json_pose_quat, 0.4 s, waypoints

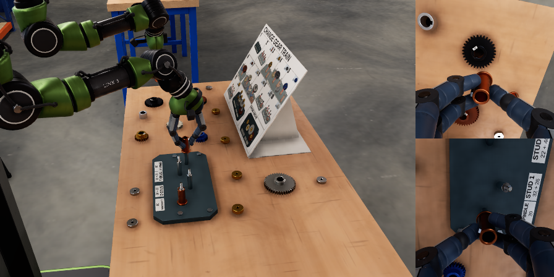R 494 3 92, -5 -5 -100, -98 -19 6, 6, tips 0 -12 145, 12 13 147, -12 10 146. L 417 434 121, 0 0 -100, -11 99 0, 6, tips 0 12 145, 12 -13 147, -12 -10 146. Base. Camera 469 -949 698, 7 84 -53, 99 -10 -2
{"right": {"position": [0.494, 0.003, 0.092], "rotation": [0.034, 0.772, -0.634, -0.003], "gripper": 0.006, "thumb": [0.000, -0.012, 0.145], "index": [0.012, 0.013, 0.147], "middle": [-0.012, 0.010, 0.146]}, "left": {"position": [0.417, 0.434, 0.121], "rotation": [0.001, 0.056, -0.998, -0.001], "gripper": 0.006, "thumb": [0.000, 0.012, 0.145], "index": [0.012, -0.013, 0.147], "middle": [-0.012, -0.010, 0.146]}, "base": [0.000, 0.000, 0.000]}

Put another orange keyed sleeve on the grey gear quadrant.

{"right": {"position": [0.495, 0.003, 0.081], "rotation": [0.033, 0.772, -0.634, -0.003], "gripper": 0.000, "thumb": [0.000, 0.000, 0.140], "index": [0.012, -0.001, 0.142], "middle": [-0.012, 0.001, 0.142]}, "left": {"gripper": 0.000, "thumb": [0.000, -0.002, 0.140], "index": [0.012, 0.002, 0.141], "middle": [-0.012, -0.001, 0.143]}}
